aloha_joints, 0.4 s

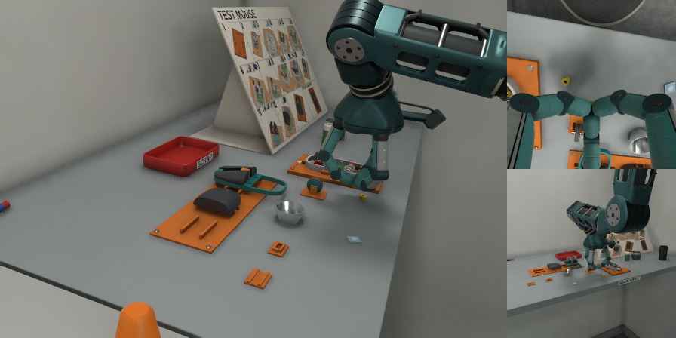R joints 38 3 94 -39 -110 -77, 270 -230 36, 0 0 -100, 87 49 0, 4, tips 0 -10 137, 9 5 137, -9 5 137. Torso joints 813. Base. Camera 633 317 307, -31 -87 -38, -95 30 8
[0.658, 0.056, 1.642, -0.684, -1.923, -1.338, 0.03, 0.000, -0.010, 0.137, 0.009, 0.005, 0.137, -0.009, 0.005, 0.137, 0.813, 0.000, 0.000, 0.000]

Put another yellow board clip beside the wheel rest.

[0.597, 0.037, 1.577, -0.662, -1.865, -1.281, 0.00, 0.000, -0.002, 0.130, -0.002, -0.002, 0.127, 0.002, -0.002, 0.129, 0.813, 0.000, 0.000, 0.000]
